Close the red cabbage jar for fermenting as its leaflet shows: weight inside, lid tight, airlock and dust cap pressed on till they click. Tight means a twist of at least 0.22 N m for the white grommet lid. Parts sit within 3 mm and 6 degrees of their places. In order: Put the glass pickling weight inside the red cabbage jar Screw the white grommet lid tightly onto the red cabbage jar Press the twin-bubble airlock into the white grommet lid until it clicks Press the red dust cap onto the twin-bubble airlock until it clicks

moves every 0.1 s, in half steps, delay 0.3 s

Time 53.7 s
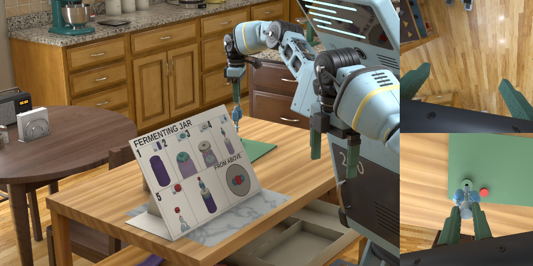C519 R528676842500600500474500403019e564604775 L567635576500600500546500411110e605616519

hold
R482486479500480500500
R466470453500460500500
R452458433500452500500
R444456422500450500500
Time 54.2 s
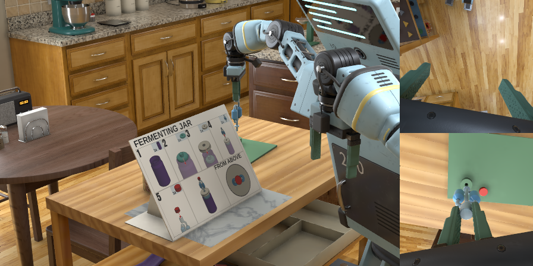C519 R528675842500600500474500403019e564604775 L566635576500600500546500411110e605616519

R439456418500452500500
R439456418498456499500
R439458418497460501500
R441462417499460502500e496470475
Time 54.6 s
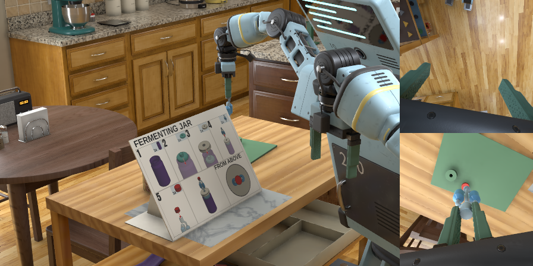C519 R518667829500600501508501400019e564593769 L567635576500600500546500411110e605616519

R442464415500462500500e494474476
R442464415498464499500
R441466417498464499500
R439470418499464502500
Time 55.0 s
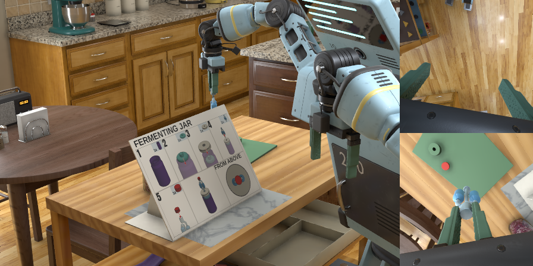C519 R505658811500600500539500408019e562585762 L566635576500600500546500411110e605616519

R439470416499464502500
R441472412498462499500e477496483
R441472412500462500500e476504491
R440472414500462500500e472512494
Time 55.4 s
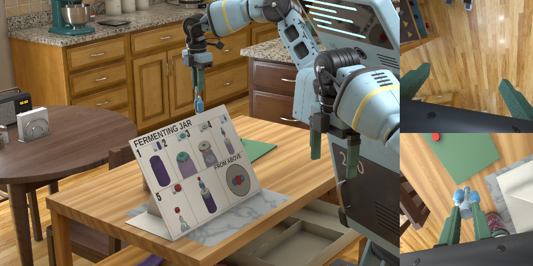C519 R490650790500600500565500424019e557580755 L566635576500600500546500411110e605616519

R440472414497462501500e465514491
R440474414497460501500e458510480
R440478414500456500500e452506469
R440484414500452500500
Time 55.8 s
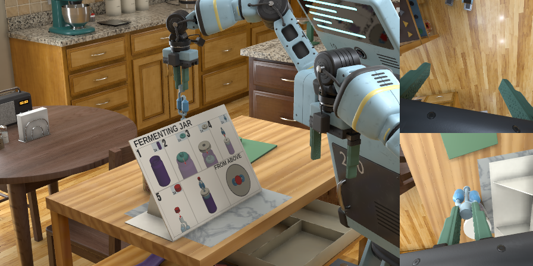C519 R479645773500600501582500443019e553581753 L567635576500600500546500411110e605616519

R444490422499454502500
R455502437499458502500
R473510462499472502500
R488514485500486500500
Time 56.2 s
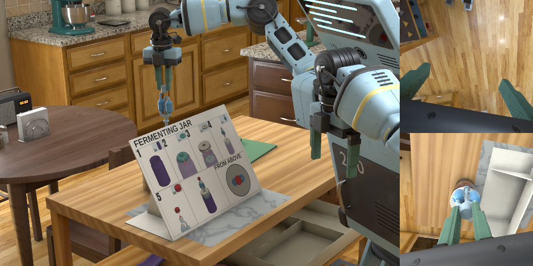C519 R464639752500600500597500478019e540583745 L566635576500600500546500411110e605615519

R497510497
hold
hold
R499508502
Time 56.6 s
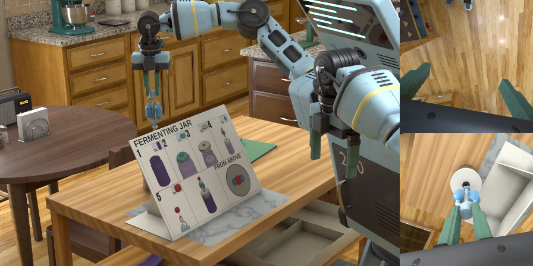C519 R459641745500600500600500495019e536584743 L566635576500600500546500411110e605615519

R497516503
R497518503
R497516501
R499514502
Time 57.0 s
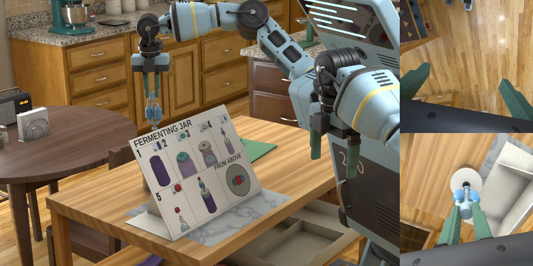C519 R458643745500600500600500495019e535585743 L567635576500600500546500411110e605615519

R502512501
R500508500
hold
hold
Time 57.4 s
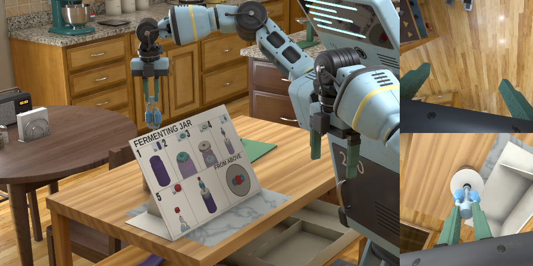C519 R458647745500600500600500495019e535586744 L567635576500600500546500411110e605615519

R500500500
R500502500
R500510500
R500520500
R500520500
R500516500
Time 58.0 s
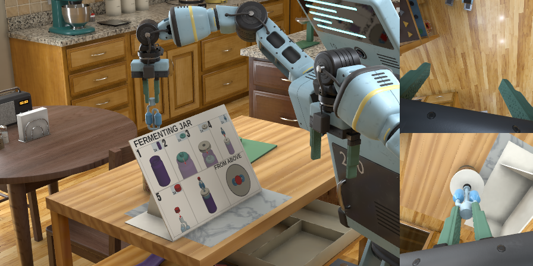C519 R458647745500600500600500495019e535586744 L567635576500600500546500411110e605615519

R500518500
R500520500
R498522499498500499500
R497520501
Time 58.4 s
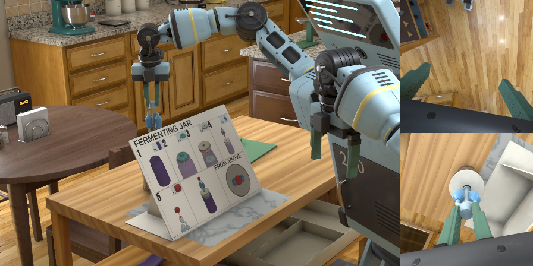C519 R458650745500600501600500495019e535587744 L567635576500600500546500411110e605615519

R497516501
R497512501
R498510499
hold
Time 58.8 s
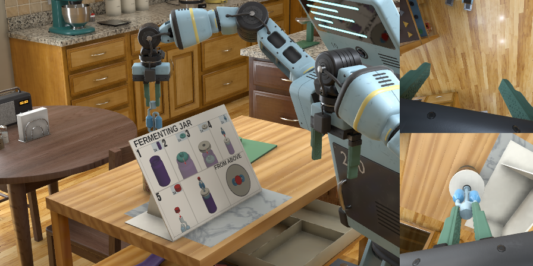C519 R459650745499600500600501495019e535587745 L567635576500600500546501411110e605616519

hold
hold
R497506501498500499529
R497502501
hold
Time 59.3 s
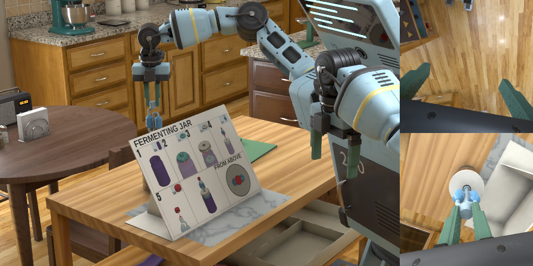C519 R459650745499600500600501495019e535587745 L567635576500600500546500411110e605616519

R500498500500500500500
R501498498
hold
hold
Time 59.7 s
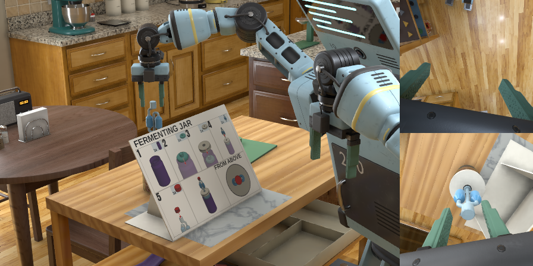C519 R458650746500600500600500495048e535587745 L566635576500600500546500411110e605615519

hold
R503472503
R508444512
R528446540500502500500
R546472570
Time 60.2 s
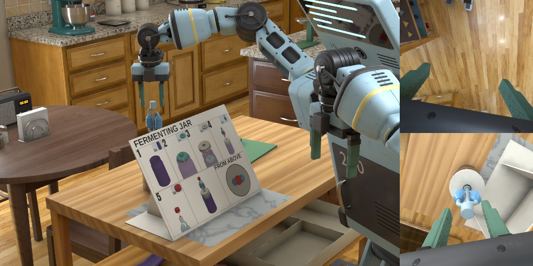C519 R458649745500600500600500495048e536586744 L566635576500600500546500411110e605615519

R555498588500504500500
R555520588
R554536586501502498500
R554542584501502498500
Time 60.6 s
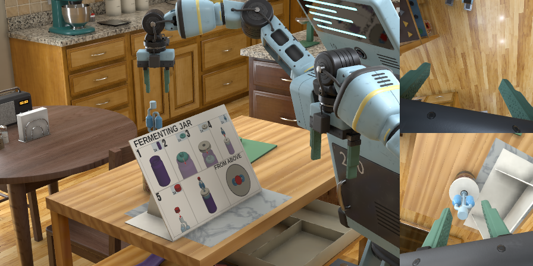C519 R464640754500600500600500494048e541584748 L566635576500600500546501411110e605615519

R555546582
R556550580500502500500
R556554578
R553556577503502499500
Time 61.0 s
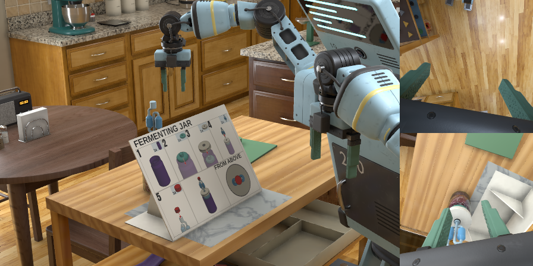C519 R476646773500600500600500492048e552587760 L566635576500600500546500411110e605616519

R547558575503504499500
R544560576
R543562574500502500500
R545566568
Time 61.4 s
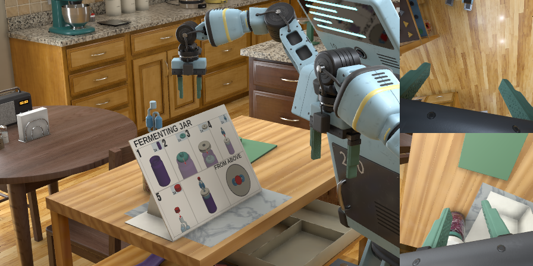C519 R488658790500600500600500491048e561592768 L567635576500600500546500411110e605615519

R548566567500502500500
R548568567
R545568568502502501500
R542572566
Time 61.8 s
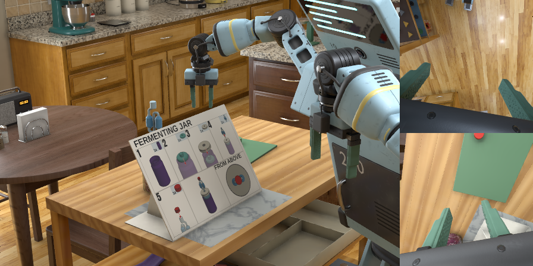C519 R498672806500600500599500489048e565598773 L566635576500600500546500411110e605615519

R540576566501502498500
R535578562501502498500
R530568552
R525558541502502501500
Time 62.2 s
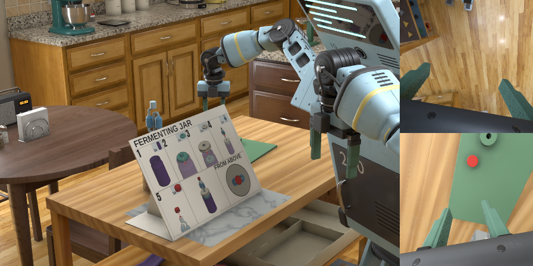C519 R508687820499600500599501488048e567607777 L567635576500600500546500411110e605615519

R517542523
R507528509
R503514503
hold
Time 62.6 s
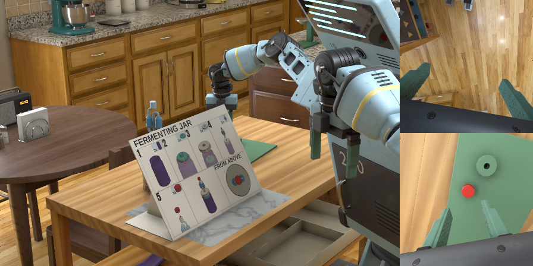C519 R514702832500600500599500486048e564618780 L566635576500600500546500411110e605615519

R500500500
hold
R500502500
R501520498
R501538496
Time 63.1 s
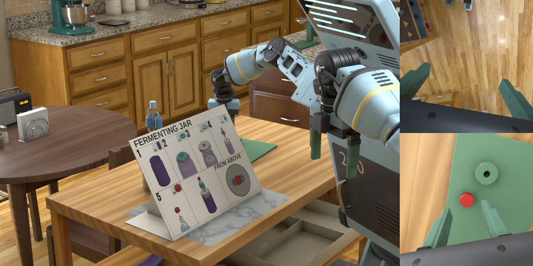C519 R515706833500600500599500486048e563620781 L566635576500600500546500411110e605615519

R501544498
R500540500
R501530503
R500518500
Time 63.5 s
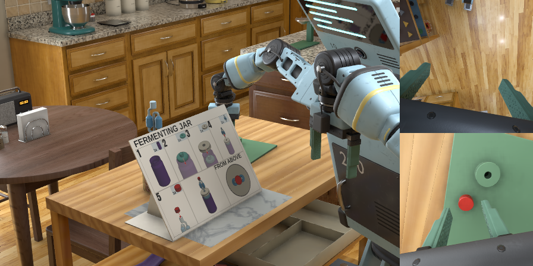C519 R516712833500600500599500486048e562622781 L566635576500600500546500411110e605615519

R500508500
hold
hold
hold
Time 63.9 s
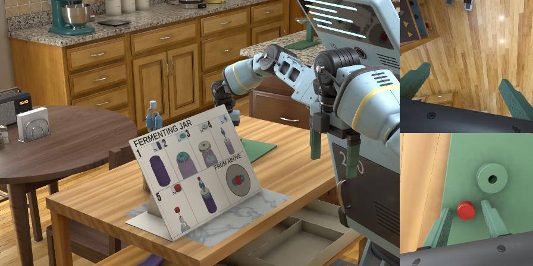C519 R516717833500600500599500486048e560626781 L566635576500600500546500411110e605615519

R500500500500500500460
R500500500500500500460
R500500500500500500460
hold
hold
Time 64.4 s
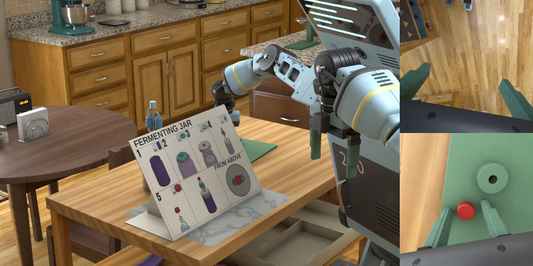C519 R516717833500600500599500486040e560626781 L566635576500600500546500411110e605615519

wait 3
R500486500
R498470499e514488503
R500458500
R501456498
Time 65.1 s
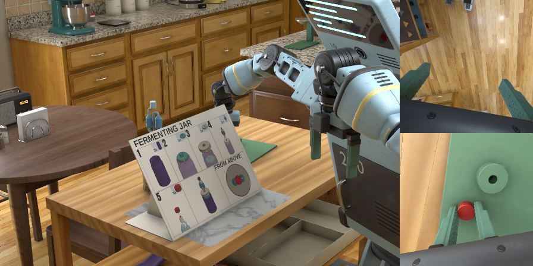C519 R516717833500600500599500486026e560626781 L566635576500600500546500411110e605615519

R500462500
R501476498
hold
R500498500
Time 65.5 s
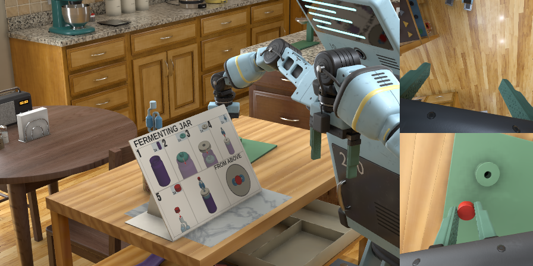C519 R515708833500600500599500486026e563622781 L567635576500600500546500411110e605616519

hold
hold
R488478481
R472454460
R463438444
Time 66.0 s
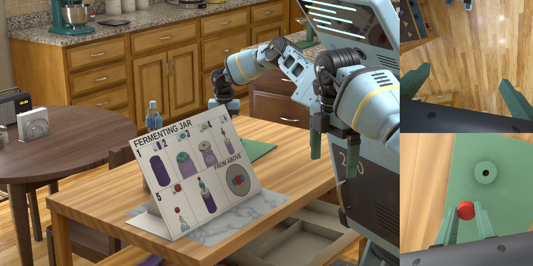C519 R516706833500600500599500486026e564620781 L566635576500600500546500411110e605616519

R457432433
R454430430
R452432429e501462485
R452432427
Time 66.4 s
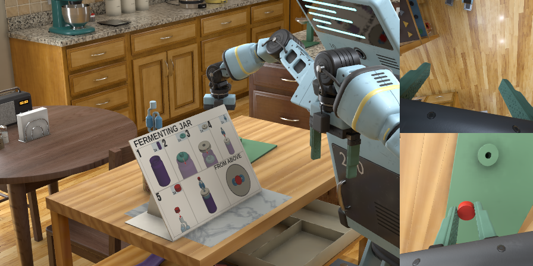C519 R511698825500600501599500486026e565613779 L567635576500600500546500411110e605616519

R452430429
R454432428
R457434426
R456436424
